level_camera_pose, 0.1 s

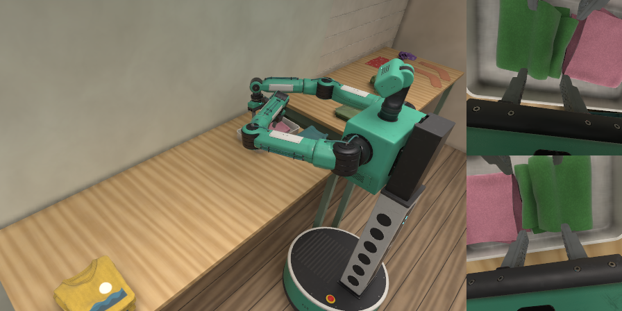R 214 1050 1666, 16 98 -13, -76 3 -65, 50. L 277 1049 1591, -11 98 18, 76 -4 65, 50. Base. Camera 1946, 4 62 78, 100 -6 0
R554763667516598487424503435050 L569762648489598518576496565050 B500500500

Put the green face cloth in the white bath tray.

R553768666513598484423500436055 L569768647487598516577500564055
